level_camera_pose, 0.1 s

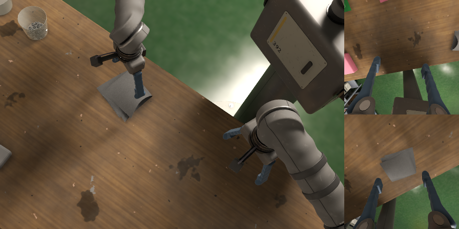R -7 1140 550, 0 100 1, -52 -1 85, 120. L 296 1003 273, 0 100 0, -55 0 83, 124. Camera 1261, 10 93 35, 99 -11 0
R498785388500600501448499585120 L574751318500600500445500583124

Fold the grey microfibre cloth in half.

R497789386501600501490499599087
